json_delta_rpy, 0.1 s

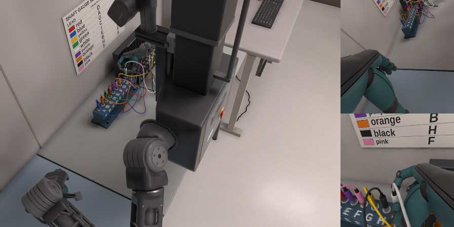R 455 -285 118, 0 64 -77, 100 1 0, 1, tips 18 34 106, 27 55 108, 6 45 62, -10 44 55. L 254 396 228, -1 0 -100, -64 77 0, 96, tips 15 12 123, 21 -106 124, 4 -106 125, -13 -107 122. Base. Camera -213 666 1148, 26 -60 -76, -90 -44 3

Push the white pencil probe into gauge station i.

{"right": {"position": {"x": -0.6, "y": -0.9, "z": -3.0}, "grip": 0.00, "index": {"index_x": 0.9, "index_y": -0.9, "index_z": -1.0}}}
